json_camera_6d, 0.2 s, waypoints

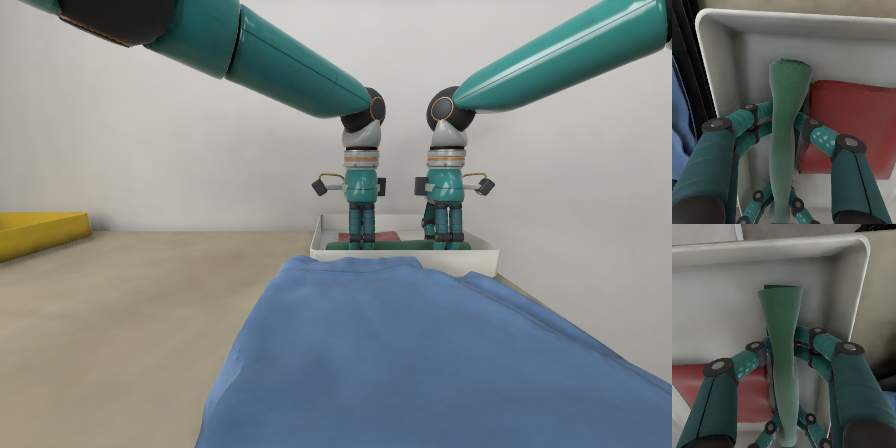R 183 48 440, 0 97 25, 0 25 -97, 16, tips 0 -16 145, 12 17 147, -12 16 147. L 42 49 439, 0 97 25, 1 -25 97, 17, tips 0 17 145, 12 -17 146, -12 -17 146. Base. Head 0 14. Camera 185, 0 -97 -25
{"right": {"position": [0.183, 0.048, 0.440], "rotation": [1.000, 0.000, 0.000, 0.000, 0.248, -0.969], "gripper": 0.016, "thumb": [0.000, -0.016, 0.145], "index": [0.012, 0.017, 0.147], "middle": [-0.012, 0.016, 0.147]}, "left": {"position": [0.042, 0.049, 0.439], "rotation": [-1.000, -0.003, 0.006, 0.007, -0.249, 0.969], "gripper": 0.017, "thumb": [0.000, 0.017, 0.145], "index": [0.012, -0.017, 0.146], "middle": [-0.012, -0.017, 0.146]}, "base": [0.000, 0.000, 0.000], "head": [0.002, 0.250]}

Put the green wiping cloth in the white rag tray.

{"right": {"position": [0.183, 0.048, 0.440], "rotation": [1.000, -0.001, 0.000, 0.001, 0.256, -0.967], "gripper": 0.029, "thumb": [0.000, -0.026, 0.146], "index": [0.012, 0.026, 0.147], "middle": [-0.012, 0.025, 0.147]}, "left": {"position": [0.043, 0.048, 0.439], "rotation": [-1.000, -0.003, 0.006, 0.007, -0.249, 0.969], "gripper": 0.030, "thumb": [0.000, 0.027, 0.146], "index": [0.012, -0.026, 0.147], "middle": [-0.012, -0.026, 0.147]}, "base": [0.000, 0.000, 0.000], "head": [0.002, 0.250]}
